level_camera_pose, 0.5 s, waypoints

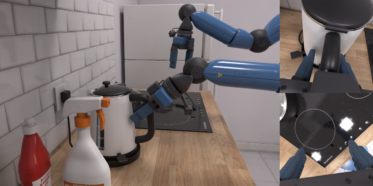R 181 174 1105, -9 100 1, 74 7 67, 94. L -10 268 721, -75 64 14, 17 -1 98, 50. Camera 401, 0 26 96, 100 1 0
R545543526491600501574507567094 L498567430425564514517499598050

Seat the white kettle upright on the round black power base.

L501564430425564514517499598070
